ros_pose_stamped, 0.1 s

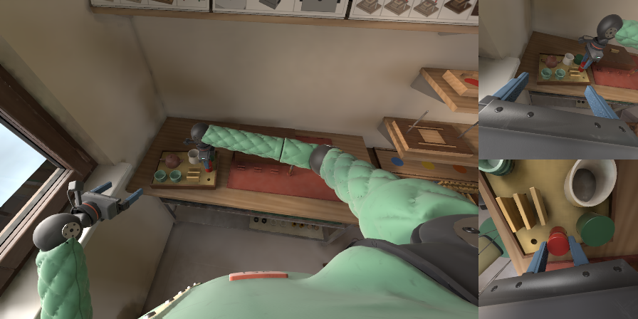R 733 9 86, 0 1 -100, 97 -24 0, 40. L 532 297 286, 78 -37 -50, -43 -90 0, 110. Base. Head -13 52. Camera 133 -15 865, 59 -14 -79, -22 -97 0
right_pose: {position: {x: 0.7327, y: 0.0095, z: 0.0865}, orientation: {x: -0.788, y: -0.616, z: 0.000, w: 0.003}}
right_gripper: {position: 0.0396}
left_pose: {position: {x: 0.5317, y: 0.2967, z: 0.2860}, orientation: {x: 0.846, y: -0.193, z: 0.485, w: 0.111}}
left_gripper: {position: 0.1100}
base: {forward: 0.0000, left: 0.0000, turn_left: 0.000}
head: {pan: -0.226, tilt: 0.909}

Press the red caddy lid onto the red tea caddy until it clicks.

right_pose: {position: {x: 0.7330, y: 0.0093, z: 0.0839}, orientation: {x: -0.788, y: -0.616, z: 0.000, w: 0.003}}
right_gripper: {position: 0.0338}
left_pose: {position: {x: 0.5317, y: 0.2966, z: 0.2861}, orientation: {x: 0.845, y: -0.193, z: 0.486, w: 0.111}}
base: {forward: 0.0000, left: 0.0001, turn_left: 0.000}
head: {pan: -0.224, tilt: 0.908}
